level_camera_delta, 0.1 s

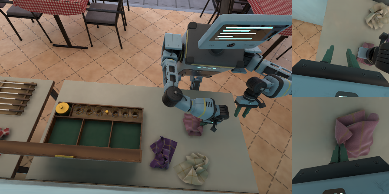R 455 990 370, -17 99 1, -98 -17 5, 4. L 623 822 370, -2 89 -45, -100 0 5, 40. Base. Camera 1022, 5 86 50, 100 -6 0

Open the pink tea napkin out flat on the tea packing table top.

R500500500500500500536 L500500500 B500500500
